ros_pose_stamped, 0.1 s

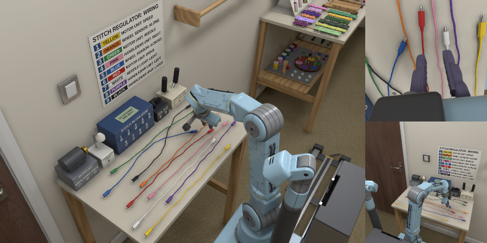R 432 -170 947, 0 -32 -95, -100 0 0, 23. Base. Camera -134 749 1939, 44 -59 -67, -80 -59 -1
pose: {position: {x: 0.4318, y: -0.1700, z: 0.9470}, orientation: {x: 0.698, y: -0.697, z: 0.115, w: 0.117}}
gripper: {position: 0.0229}
base: {forward: 0.0000, left: 0.0000, turn_left: 0.000}

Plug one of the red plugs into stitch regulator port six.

pose: {position: {x: 0.4424, y: -0.1881, z: 0.9298}, orientation: {x: 0.654, y: -0.732, z: 0.127, w: 0.143}}
base: {forward: 0.0000, left: -0.0002, turn_left: 0.000}
